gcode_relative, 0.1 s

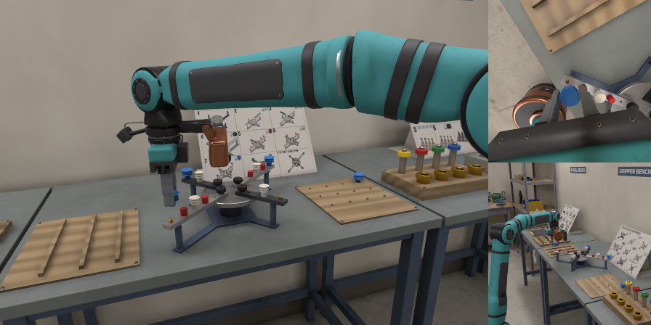R 637 397 134, 0 0 -100, 95 -31 1, 34. Camera -25 487 412, 89 -35 -30, -37 -93 -2

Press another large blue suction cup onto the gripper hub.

G91 G1 X-0.2 Y0.1 Z-0.4 A0.0 B0.0 C0.0 S23.6
